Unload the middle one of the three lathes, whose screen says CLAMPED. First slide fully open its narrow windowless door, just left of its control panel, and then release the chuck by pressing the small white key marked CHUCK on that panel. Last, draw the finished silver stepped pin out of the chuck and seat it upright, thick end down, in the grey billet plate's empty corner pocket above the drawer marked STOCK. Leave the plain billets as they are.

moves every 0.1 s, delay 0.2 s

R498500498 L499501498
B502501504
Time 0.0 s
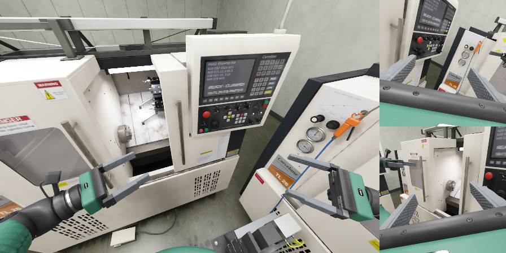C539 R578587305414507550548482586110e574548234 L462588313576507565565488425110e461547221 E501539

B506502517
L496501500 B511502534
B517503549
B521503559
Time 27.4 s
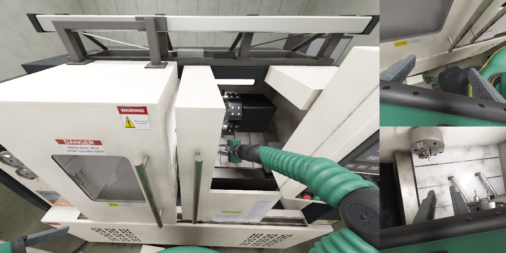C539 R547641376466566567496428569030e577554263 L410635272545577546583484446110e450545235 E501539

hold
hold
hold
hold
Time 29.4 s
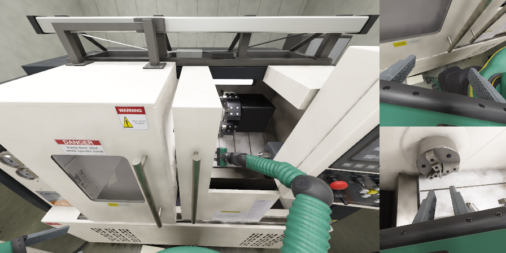C539 R529677396430548553501426567030e594600297 L409634273544577546583485446110e447545237 E501539

R480524528
R484517522
R490511514
R495504506
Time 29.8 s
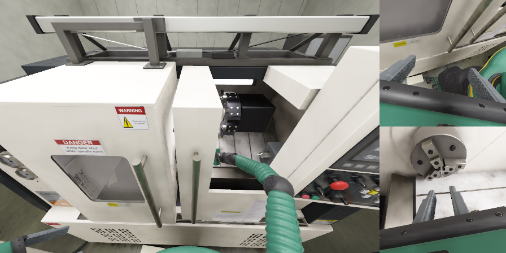C539 R521690407427545551501426567030e583618307 L409634273544577546583485446110e448545236 E501539

R499500501
hold
hold
R501498499
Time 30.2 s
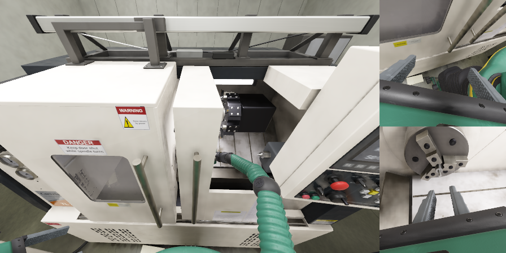C539 R518694411427545551501426567030e578623309 L409635273544577546583485446110e448545236 E501539

hold
hold
R502498500
R503497500
hold
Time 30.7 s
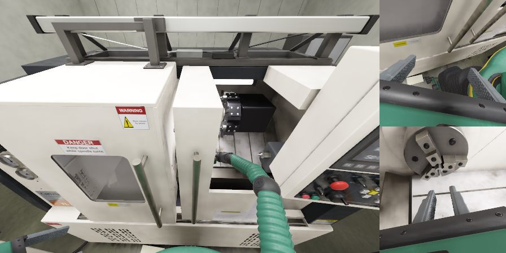C539 R518694412427545552502426567030e578623310 L409635273544577546583485446110e448545236 E501539

hold
hold
R492501501
R483504503500499501500
R477505504
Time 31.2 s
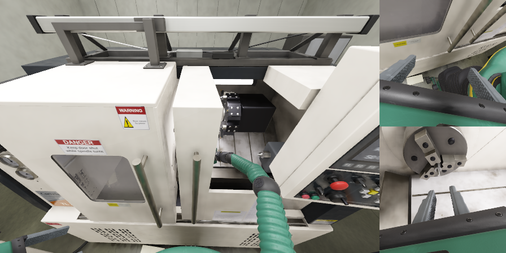C539 R519694412427545552501426567030e577623310 L409635273544577546583485446110e448545236 E501539

R476505504
R478503503
R483500501
R487498499
